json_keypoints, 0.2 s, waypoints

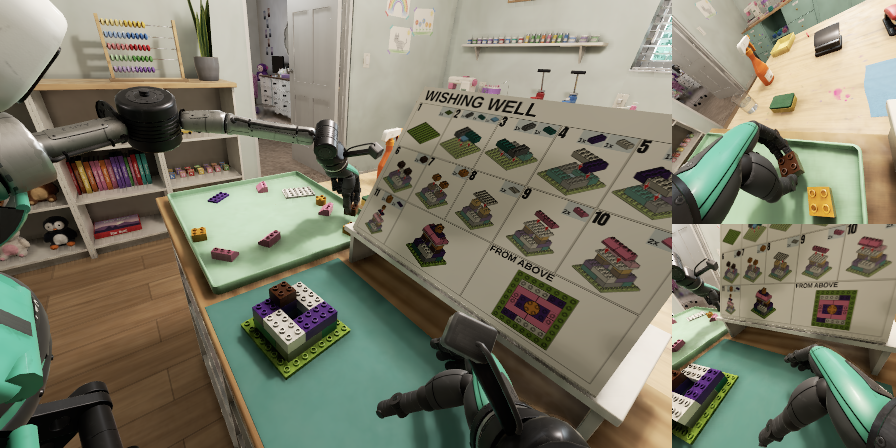R 462 -292 62, 0 70 -72, 100 0 0, 96, tips 15 -12 123, 21 106 124, 4 106 125, -13 107 122, -28 104 102. L 763 101 53, 5 -9 -99, -88 -47 0, 26, tips 15 -26 124, 24 -67 125, 6 -67 125, -10 -43 56, -22 -41 51. Camera 222 -382 393, 63 62 -48, 72 -70 4
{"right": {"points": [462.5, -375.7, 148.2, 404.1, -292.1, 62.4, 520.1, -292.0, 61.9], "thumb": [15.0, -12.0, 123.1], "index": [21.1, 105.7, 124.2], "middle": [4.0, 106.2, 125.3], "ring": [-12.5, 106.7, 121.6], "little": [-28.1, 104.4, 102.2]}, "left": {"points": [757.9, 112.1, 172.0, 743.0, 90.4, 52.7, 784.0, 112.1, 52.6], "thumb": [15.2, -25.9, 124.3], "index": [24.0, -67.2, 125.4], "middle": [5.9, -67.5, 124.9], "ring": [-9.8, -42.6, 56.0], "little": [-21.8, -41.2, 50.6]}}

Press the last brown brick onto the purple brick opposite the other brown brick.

{"right": {"points": [463.0, -375.5, 149.5, 404.7, -291.8, 63.8, 520.7, -291.7, 63.4]}, "left": {"points": [743.6, 119.5, 187.5, 735.4, 101.4, 68.1, 762.9, 115.9, 68.1], "thumb": [18.0, -51.3, 116.4], "index": [21.8, -54.4, 122.0], "middle": [5.3, -55.8, 120.8], "ring": [-9.9, -42.8, 55.8], "little": [-21.6, -41.7, 50.6]}}
